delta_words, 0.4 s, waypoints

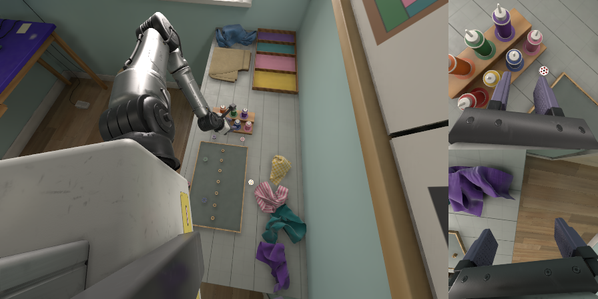R 194 667 -345, 0 100 0, 20 0 -98, 94. L 33 697 407, 57 75 34, 46 5 -89, 39. Head 79 69. Camera 816, 0 93 36, 100 0 0

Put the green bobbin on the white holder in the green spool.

R right 0 L left 77 down 13 near 88 tipnear 6 cw 15 tipleft 21
